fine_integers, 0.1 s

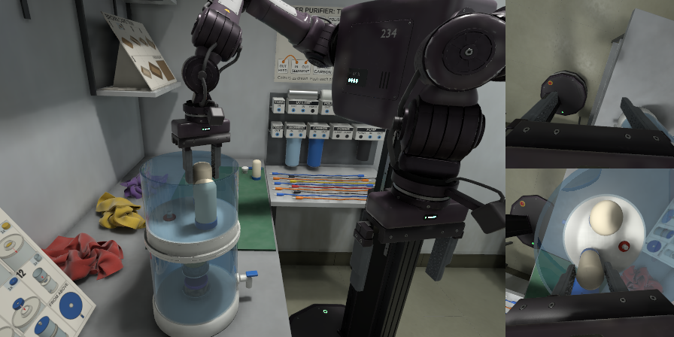R 521 -80 1077, 1 0 -100, 100 3 1, 49. L 383 300 1045, 0 0 -100, 94 -33 0, 110. Base. Camera 726 469 1322, -48 -80 -36, -86 50 3
52109,-7968,107701,21792,22557,89,4910,38278,29986,104541,25641,18127,-101,11000,0,0,0

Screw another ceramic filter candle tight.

52142,-7959,107641,17776,25854,80,910,38270,29981,104544,25646,18132,-99,11000,7,0,1
